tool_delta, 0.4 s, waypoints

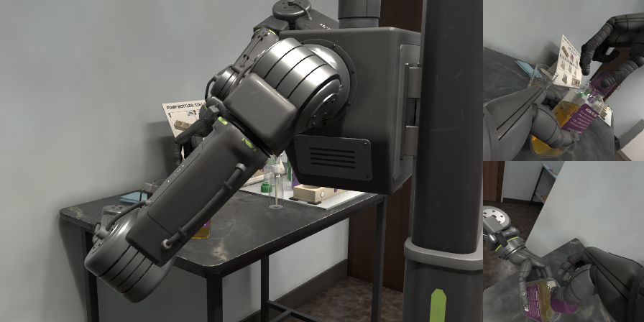R -114 241 1066, 0 100 -6, -91 3 41, 20, tips 15 22 105, 20 55 106, 5 54 105, -8 34 54, -18 34 48. L -108 333 1061, 90 22 37, 37 3 -93, 37, tips 14 -14 105, 18 -65 105, 4 -63 106, -10 -62 102, -22 -60 92. Base. Camera 397, 0 20 98, 100 1 0

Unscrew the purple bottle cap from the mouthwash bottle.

R499500502501500517539t495478498i500514500m500515500r500500501l500500501 L497500497500500500485t499457481i499523494m500518493r500506499l500503500 B500500500
